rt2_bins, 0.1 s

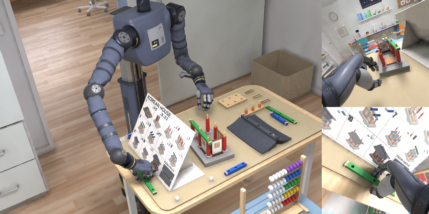R 424 -529 23, 0 0 -100, 40 92 0, 34, tips 14 22 124, 23 71 125, 6 71 125, -10 40 66, -21 39 59. L 411 -20 122, 19 -43 -88, -89 30 -34, 31, tips 15 -23 124, 23 -69 125, 6 -70 125, -10 -40 66, -21 -39 59. Base. Camera 1393 -1426 1263, -56 62 -55, 77 63 -9

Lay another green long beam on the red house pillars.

0 128 128 128 128 128 128 163 128 128 128 128 128 128 129 128 129 128 128 128 128 128 128 128 128 128 128 128 128 172 128 128 128 128 128 128 128 128 128 128 128 128 128 128 128 128 128 128
